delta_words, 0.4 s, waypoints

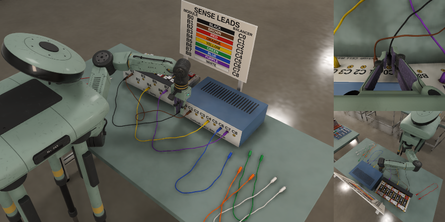R 67 1067 1204, -1 100 0, -77 -1 64, 10. Base. Camera 1138, 0 67 75, 100 0 0

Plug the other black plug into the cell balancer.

R right 9 down 1 away 12 tipright 1 close 10 B500500500
